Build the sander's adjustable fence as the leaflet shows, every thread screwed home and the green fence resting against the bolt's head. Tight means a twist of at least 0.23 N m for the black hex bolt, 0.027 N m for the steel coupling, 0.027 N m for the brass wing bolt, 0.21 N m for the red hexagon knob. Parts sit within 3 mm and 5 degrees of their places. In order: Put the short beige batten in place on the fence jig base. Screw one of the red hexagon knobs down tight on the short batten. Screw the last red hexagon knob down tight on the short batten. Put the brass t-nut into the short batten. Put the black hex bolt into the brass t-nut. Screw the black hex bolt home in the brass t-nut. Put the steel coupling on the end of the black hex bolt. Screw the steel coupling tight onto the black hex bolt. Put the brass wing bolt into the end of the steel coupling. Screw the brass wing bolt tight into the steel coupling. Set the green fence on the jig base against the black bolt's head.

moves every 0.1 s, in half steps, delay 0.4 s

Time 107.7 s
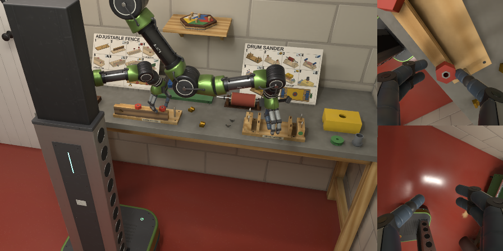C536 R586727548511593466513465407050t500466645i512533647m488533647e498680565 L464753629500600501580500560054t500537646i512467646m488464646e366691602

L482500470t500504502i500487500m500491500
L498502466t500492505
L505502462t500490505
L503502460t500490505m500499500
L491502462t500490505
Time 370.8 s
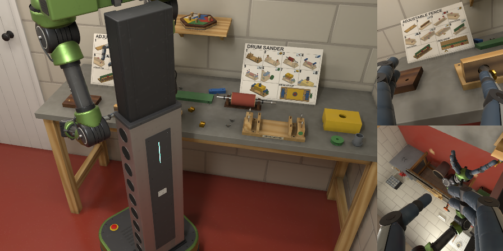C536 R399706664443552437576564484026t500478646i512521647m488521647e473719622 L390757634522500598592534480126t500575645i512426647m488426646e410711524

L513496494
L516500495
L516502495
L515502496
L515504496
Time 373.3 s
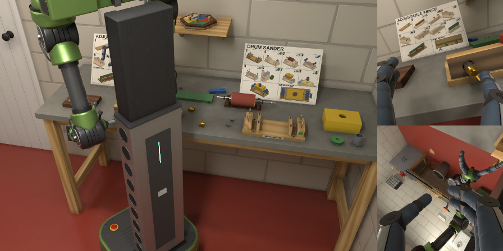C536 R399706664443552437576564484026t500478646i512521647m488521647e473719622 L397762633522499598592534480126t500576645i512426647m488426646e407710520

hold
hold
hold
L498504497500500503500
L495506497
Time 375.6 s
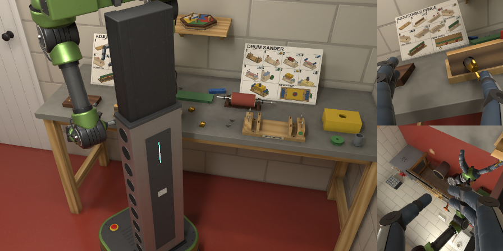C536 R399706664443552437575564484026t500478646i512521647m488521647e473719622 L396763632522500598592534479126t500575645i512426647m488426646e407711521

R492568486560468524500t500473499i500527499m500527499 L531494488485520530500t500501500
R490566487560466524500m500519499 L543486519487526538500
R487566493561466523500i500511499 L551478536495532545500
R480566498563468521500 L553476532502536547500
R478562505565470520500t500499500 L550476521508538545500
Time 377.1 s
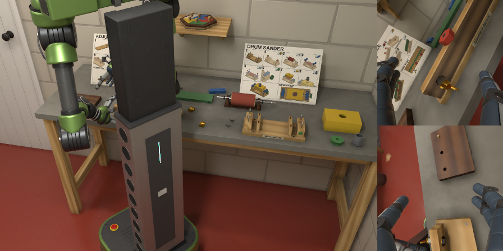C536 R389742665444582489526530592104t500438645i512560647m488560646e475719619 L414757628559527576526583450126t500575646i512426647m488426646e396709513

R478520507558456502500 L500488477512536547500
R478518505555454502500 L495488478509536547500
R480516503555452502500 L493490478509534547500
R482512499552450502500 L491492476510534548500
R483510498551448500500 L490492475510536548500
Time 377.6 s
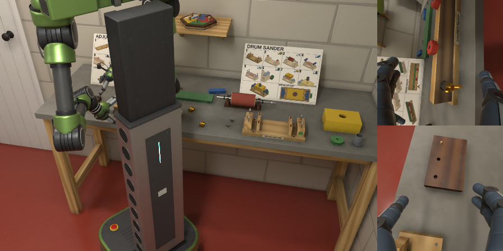C536 R384749668440580507496488599104t500438645i512560647m488560646e474719620 L416754624566542562484589457126t500575646i512426647m488426646e390709512

R485506497550446499500 L486492473510536548500
R485504497549446497500 L486492473509536547500
R485504497549446497500 L486492473509536547500
R486504496546444497500 L484492474509536547500
R489502496546444494500 L483492475510536545500
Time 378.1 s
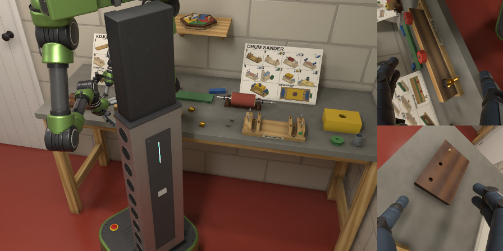C536 R379752669435575515464452580104t500438645i512560647m488560646e474719621 L414753619563561549445579472126t500575646i512426647m488426646e384709511

R492500493545442492500 L481492477510538545500
R494500492544442491500 L481492477510538545500
R495498494543442489500 L481492477509538547500
R495498494541442488500 L481490479510538545500
R498496497543442486500 L482492481510540545500
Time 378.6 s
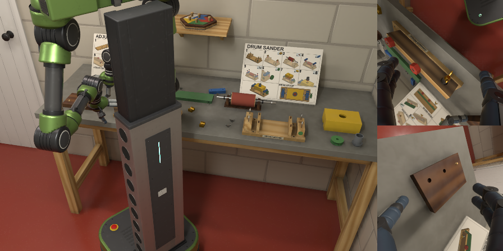C536 R376753668431572513437433539104t500438645i512560647m488560646e474719621 L410752614551577538418557496126t500575646i512426647m488426646e376708510

R500496497542442485500 L482492481509540544500
R503496500542444485500 L484494482511540543500
R505496503541444480500 L482492487511540543500
R507494505541444480500 L481490489511540543500
R508494507541444478500 L479488493512540544500
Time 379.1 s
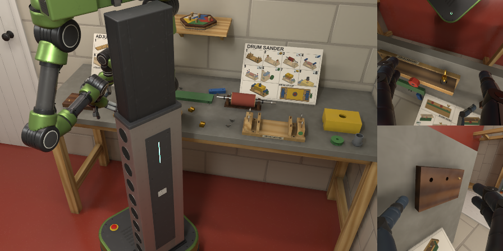C536 R374752667433574506426434488104t500438645i512560647m488560646e473719622 L406750609534588532407527524126t500575646i512426647m488426646e365706510

R511494507540444476500 L480486498514540543500
R512494508539444475500 L478482502516540543500
R513494510539444475500 L477480506516538543500
R512494511539444472500 L477478510516538543500
R510494513539446472500 L479478512518536545500
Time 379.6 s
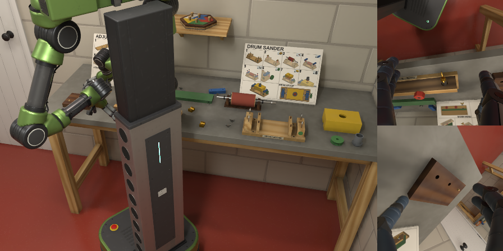C536 R375752668443582503433455441104t500438645i512560647m488560646e473719622 L401749607515593532414496552126t500575646i512426647m488426646e354704513

R507494512539446472500 L481478515518536545500
R504496512539446472500 L482476516520536545500
R500498513539446472500 L482476519520534545500
R494500512537444473500 L481476518522532547500
R490500510537444473500 L478482517520530548500
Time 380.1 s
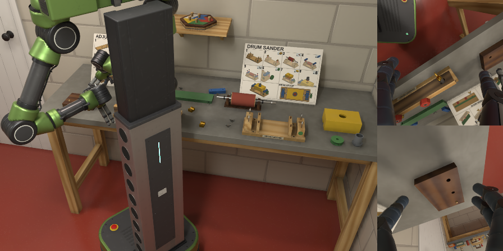C536 R378751670458591507458487410104t500438645i512560647m488560646e472719622 L396745608496591542438465570126t500575646i512426647m488426646e344701516

R485502507537442476500 L477488516519530549500
R479502506537442476500 L476496514517530550500
R477502506538444477500 L479500512517530550500
R474500506540444476500 L481506508514530550500
R475498504538448477500 L485508504512528547500
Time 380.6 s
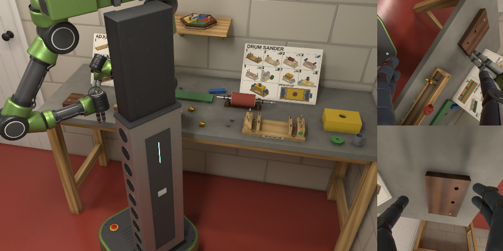C536 R377751673473594518497518402104t500438645i512560647m488560646e473719622 L391740613479579557472439574126t500575646i512426647m488426646e337698519

R482498504529462485500 L491506502507520535500
L497502500505512519500
R501500502506494498500
R503498500
hold
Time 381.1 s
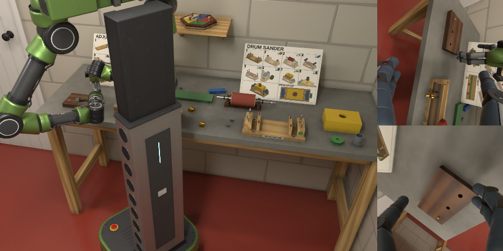C536 R371751675479592534540540417104t500438645i512560647m488560646e474719622 L386740615467563571511428569126t500575646i512426647m488426646e333694518

hold
B500500497
B498499489
B496499477
B495498465
B493497454
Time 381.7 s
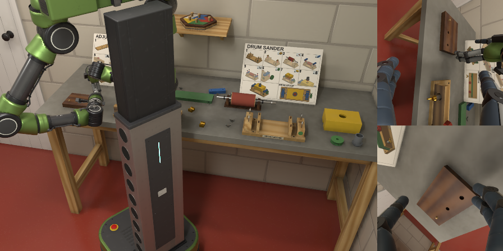C536 R371751675479590537545543422104t500438645i512560647m488560646e474719622 L385740615466560573517428567126t500575646i512426647m488426646e332693518

B492496444
B490497435
B489496428
B488496423
B488496421
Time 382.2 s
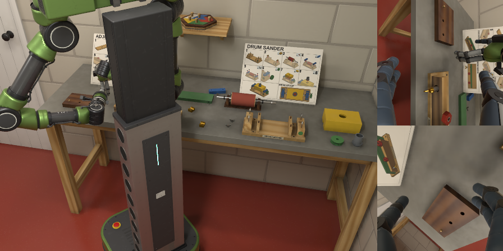C536 R385751681484591539535543417104t500438645i512560647m488560646e481719617 L393740620475560576525428565126t500575646i512426647m488426646e329693528

B488496420
B488496421
B489496424
B490496430
B491496437
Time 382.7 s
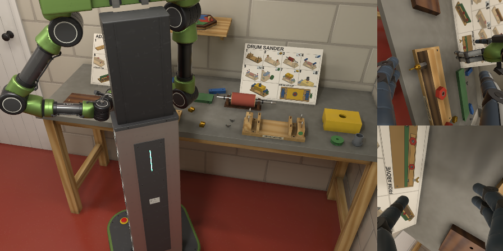C536 R422751688495591542512543410104t500438645i512560647m488560646e496719602 L413740628496560580542428556126t500575646i512426647m488426646e327693555

B492497445
B493498455
B495498467
B497499479
hold
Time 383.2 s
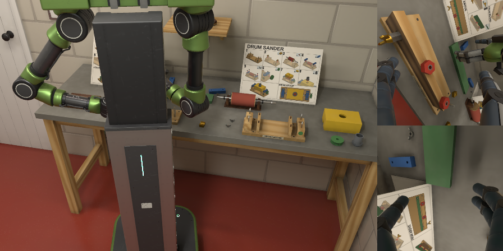C536 R458751686506591542488542410104t500438645i512560647m488560646e507719583 L433740630517560578554428543126t500575646i512426647m488426646e331693583

hold
hold
R500496498 L500496498 B500500499
R502482498e500484500 L502482498e500484500
R503464496e500466500 L503464496e500466500
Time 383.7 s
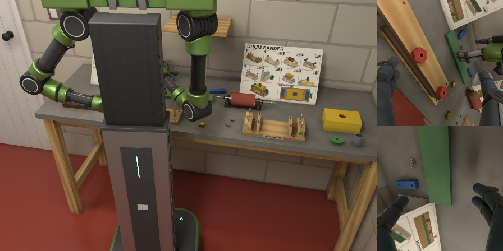C536 R469751683509590542481543412104t500438645i512560647m488560646e510719575 L440740629524560576558428538126t500575646i512426647m488426646e335693593

R502446498e500450500 L502446498e500450500
R502434498e500446500 L502434498e498444500
R500434498e500446502 L500434498e498444500
R500442498e500446500 L502442498e500446500
R500446498e500446500 L502446498e500446502
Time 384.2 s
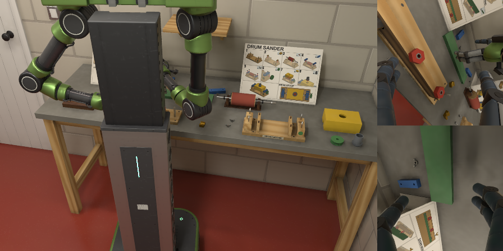C536 R469747684509590542480543412104t500438645i512560647m488560646e510717575 L440737629524560576558428538126t500575646i512426647m488426646e335691593

R502446498e500446500 L502446498e502446500
R502450498e500446498 L502450498e502446500
R502462498e502452498 L500464498e504454501
hold
hold
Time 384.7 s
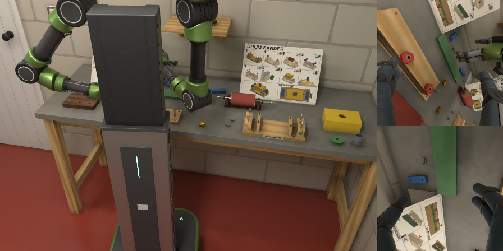C536 R469735684509591541480543412104t500438645i512560647m488560646e510706575 L440724629524560576558428538126t500575646i512426647m488426646e335680593

L502498498
hold
hold
hold
R517518507488502500500 L503498496t500493499i500508500m500508500
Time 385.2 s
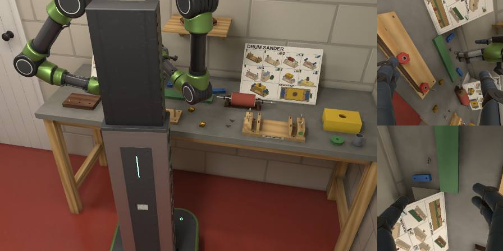C536 R469729684510590541481543412104t500438645i512560647m488560646e510697575 L440719629524560576558428538126t500575646i512426647m488426646e335672593

R534538518475502502500 Lt500488499i500512500m500512500
R550560529463504504500 L505500497i500511500m500512500
R559570534456502507500 Lt500489500i500510500m500511500
R561568536454502509500 L504500499t500488500i500511500m500511500
R561564534458500511500 L505498497t500488500i500511500m500511500
R551558525466498513500 Lt500488500i500511500m500511500
